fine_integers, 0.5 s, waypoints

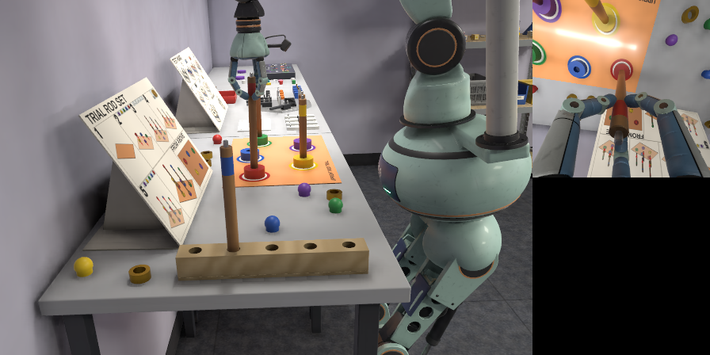R 388 -93 215, 0 0 -100, 34 94 0, 13, tips 0 -16 144, 12 7 144, -12 7 143. Base. Camera 347 1066 433, 1 -94 -35, -100 0 -4
38771,-9301,21524,5462,30902,38,1312,0,-1626,14415,1194,667,14364,-1200,671,14329,0,0,0

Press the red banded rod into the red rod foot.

38782,-9302,20500,5464,30896,33,0,0,532,13106,-1338,-888,12451,1228,-797,12525,-28,-19,0
